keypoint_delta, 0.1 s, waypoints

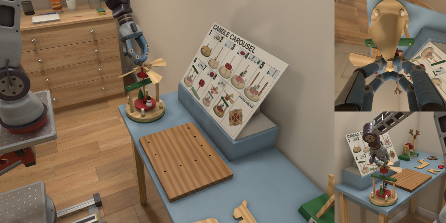R -110 469 941, 35 82 -46, 79 1 61, 6, tips 18 -12 146, 18 10 147, -18 5 146, -18 -6 145. Base. Camera 727, 0 62 79, 100 0 0

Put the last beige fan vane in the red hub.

R501501500504500504494500496t500517492i500476487m500479488r500521489 B500500500
